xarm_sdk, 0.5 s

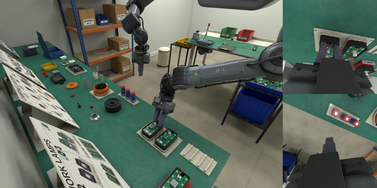R 293 -289 171, 1 0 -100, 58 -81 0, 0. L 417 -35 47, 35 1 -94, -2 100 0, 23. Base. Camera 825 291 575, -56 -60 -57, -73 68 0
right.set_servo_cartesian([293.4, -289.3, 171.0, 179.7, -0.2, 35.6])
right.set_gripper_position(0)
left.set_servo_cartesian([417.5, -34.9, 46.6, 179.8, 20.6, -178.8])
left.set_gripper_position(206)
base.move(0.0, 0.0, 0.0)

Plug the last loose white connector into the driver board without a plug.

right.set_servo_cartesian([293.3, -289.3, 170.9, 179.7, -0.2, 35.6])
right.set_gripper_position(362)
left.set_servo_cartesian([417.1, -35.9, 61.6, 179.8, 20.6, -178.7])
left.set_gripper_position(207)
base.move(-0.1, 0.1, 0.0)
